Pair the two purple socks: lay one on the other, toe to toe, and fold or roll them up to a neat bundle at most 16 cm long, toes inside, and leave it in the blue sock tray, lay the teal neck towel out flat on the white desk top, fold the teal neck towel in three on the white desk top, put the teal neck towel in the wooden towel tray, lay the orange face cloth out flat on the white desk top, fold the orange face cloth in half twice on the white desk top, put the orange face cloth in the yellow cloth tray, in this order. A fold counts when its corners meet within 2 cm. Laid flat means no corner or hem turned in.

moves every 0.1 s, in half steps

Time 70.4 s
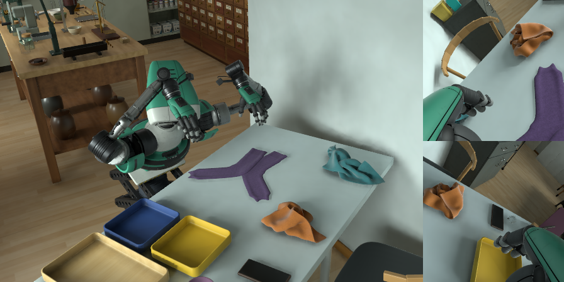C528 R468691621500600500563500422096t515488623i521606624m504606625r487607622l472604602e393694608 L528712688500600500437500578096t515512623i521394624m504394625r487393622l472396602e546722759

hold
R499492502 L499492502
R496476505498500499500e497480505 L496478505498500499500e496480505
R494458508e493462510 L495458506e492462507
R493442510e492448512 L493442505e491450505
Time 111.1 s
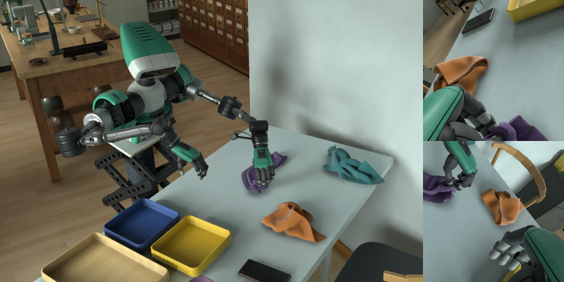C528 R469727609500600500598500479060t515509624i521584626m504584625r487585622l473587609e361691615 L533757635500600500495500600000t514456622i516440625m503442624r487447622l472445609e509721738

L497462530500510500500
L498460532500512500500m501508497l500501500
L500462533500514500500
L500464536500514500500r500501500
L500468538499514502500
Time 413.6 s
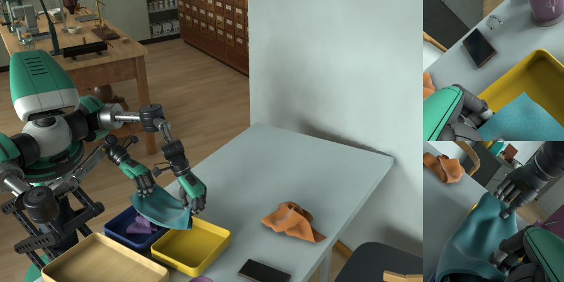C528 R427737598521597485578475442008t515539622i521561625m504562625r487558622l473558609e350713550 L467738567483598513422479559006t515461623i521440625m504439625r487445622l472444610e431691657

B500494500
B500494500
B500494500
B500495501
B500495501
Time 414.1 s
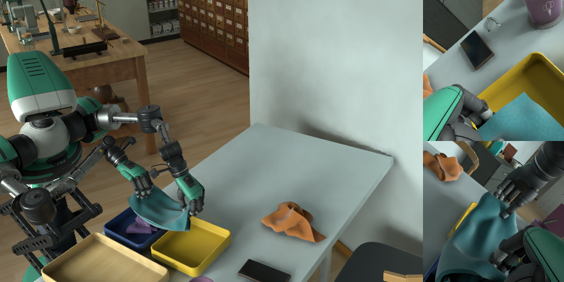C528 R425737596521597485578475442008t515539622i521561625m504562625r487558622l473558609e348713548 L465738565483598513422479559006t515461623i521440625m504439625r487445622l472444610e429691655

B500495500
B500495500
B501496500
B501496500
B500496500
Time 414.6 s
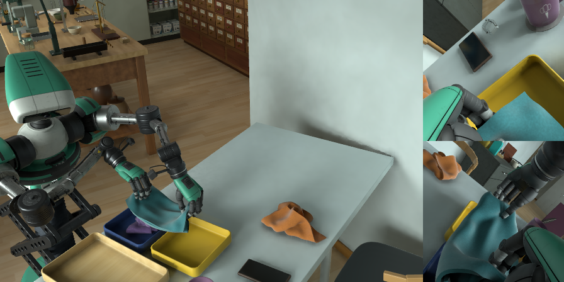C528 R424737594521597485578475442008t515539622i521561625m504562625r487558622l473558609e347713546 L464738563483598513422479559006t515461623i521440625m504439625r487445622l472444610e428691653

B499496500
hold
B500497500
hold
B500498501
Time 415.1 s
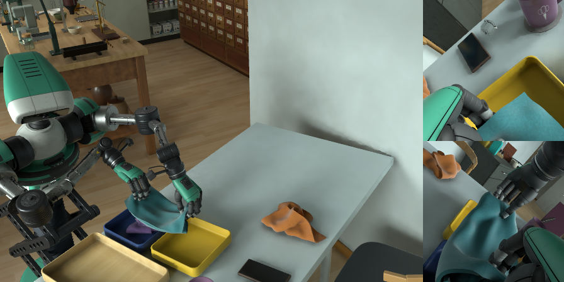C528 R423737593521597485578475442008t515539622i521561625m504562625r487558622l473558609e346713545 L463738562483598513422479559006t515461623i521440625m504439625r487445622l472444610e427691652

B500499500
hold
hold
B500499500
B500495500
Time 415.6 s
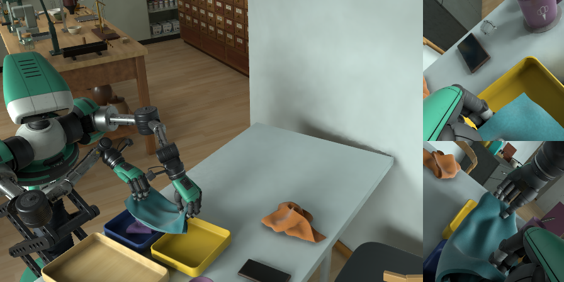C528 R423737593521597485578475443008t515539622i521561625m504562625r487558622l473558609e346713545 L463738562483598513422479559006t515461623i521440625m504439625r487445622l472444610e427691652

B500485501
B501472502
B501458502
B500447502
B500439502
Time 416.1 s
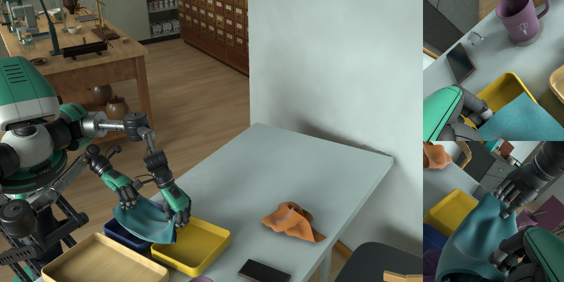C528 R412737579521597485578475443008t515539622i521561625m504562625r487558622l473558609e337713532 L452738548483598512422479558006t515461623i521440625m504439625r487445622l472444610e417691640

B501434503
B501432503
B500432503
B500437503
B501444503
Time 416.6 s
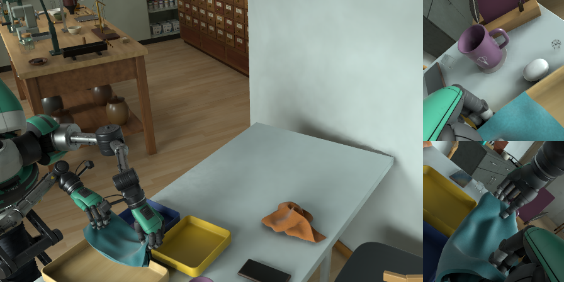C528 R393737553521597486579474444008t515539622i521561625m504562625r487557622l473558609e319713507 L433738523483598513421479557006t515461623i521440625m504439625r487445622l472444610e398691615

B501454502
B500466501
B500480501
hold
hold
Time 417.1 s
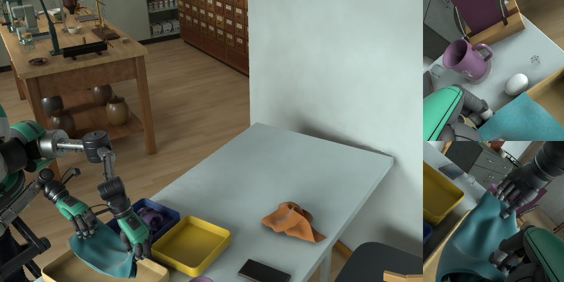C528 R386737544521597486579474444008t515539622i521561625m504562625r487557622l473558609e310713495 L426738514483598512421479557006t515461623i521440625m504439625r487445622l472444610e389691603

hold
hold
hold
hold
hold
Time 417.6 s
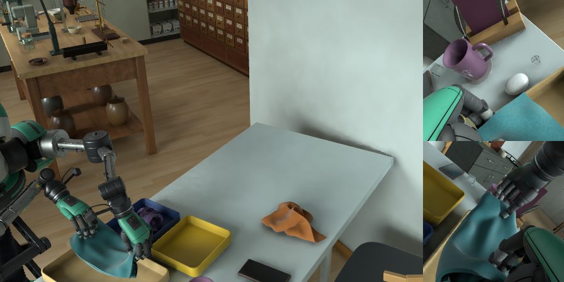C528 R386737544521597486579475444008t515539622i521561625m504562625r487557622l473558609e310713495 L427738514483598512421479557006t515461623i521440625m504439625r487445622l472444610e389691603

hold
R486508493 L488506492
R475518483500502500500 L477514482500502500500
R468524478 L470522479
R474522481500502500500 L474522481
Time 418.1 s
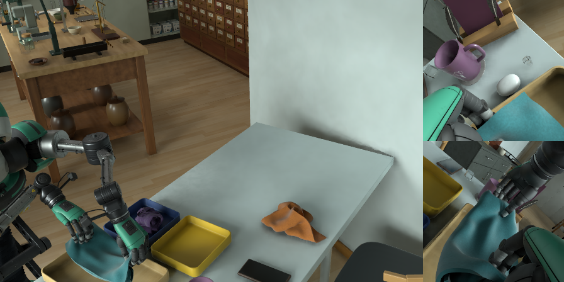C528 R382741541521597485578474443008t515539622i521561625m504562625r487557622l473558609e307715492 L423741511483598513421479558006t515461623i521440625m504439625r487445622l472444610e389692602

R477522484500502500500 L477522484
R479522488 L480520486500502500500
R483524489499502502500 L483522489
R486524493 L486522491
R489526495 L490524493499500497500
